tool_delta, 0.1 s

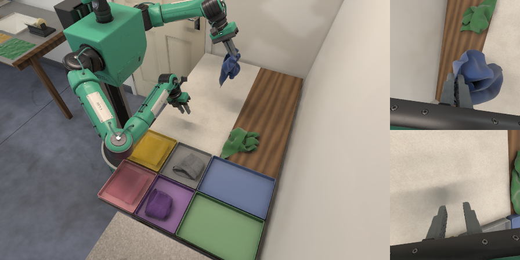R -49 893 821, 36 93 -3, 85 -34 -39, 28. L 170 599 903, 49 84 -23, -76 54 36, 4. Base. Camera 1013, 0 79 61, 100 0 0

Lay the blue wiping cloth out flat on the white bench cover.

R500500500 L503505471502500500501 B500500500
